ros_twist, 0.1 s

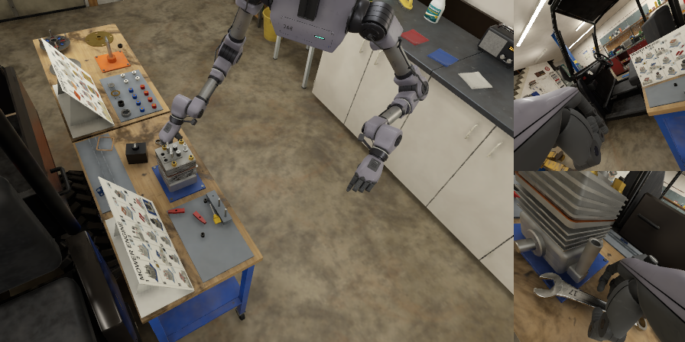R 390 -419 7, 1 11 -99, 95 -31 -2, 15, tips 15 25 108, 23 67 110, 5 43 74, -11 40 66, -27 37 60. L 436 359 270, 32 -14 -94, -94 9 -34, 0, tips 21 -44 80, 20 -47 125, 5 -44 74, -11 -40 66, -27 -37 60. Base. Camera 1263 269 1256, -59 -19 -78, -41 91 9

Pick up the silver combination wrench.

right_twist: {linear: {x: 0.002, y: 0.008, z: 0.028}, angular: {x: -0.12, y: -0.12, z: 0.35}}
right_gripper: {position: 0.015}
right_thumb: {thumb_x: 0.000, thumb_y: 0.000, thumb_z: 0.000}
right_index: {index_x: 0.000, index_y: 0.000, index_z: 0.000}
right_middle: {middle_x: 0.000, middle_y: 0.000, middle_z: 0.000}
right_ring: {ring_x: 0.000, ring_y: 0.000, ring_z: 0.000}
right_little: {little_x: 0.000, little_y: 0.000, little_z: 0.000}
left_twist: {linear: {x: 0.000, y: 0.000, z: 0.000}, angular: {x: 0.00, y: 0.00, z: 0.00}}
left_gripper: {position: 0.000}
left_thumb: {thumb_x: 0.000, thumb_y: 0.000, thumb_z: 0.000}
left_index: {index_x: 0.000, index_y: 0.000, index_z: 0.000}
left_middle: {middle_x: 0.000, middle_y: 0.000, middle_z: 0.000}
left_ring: {ring_x: 0.000, ring_y: 0.000, ring_z: 0.000}
left_little: {little_x: 0.000, little_y: 0.000, little_z: 0.000}
cmd_vel: {linear: {x: 0.000, y: 0.000}, angular: {z: 0.00}}
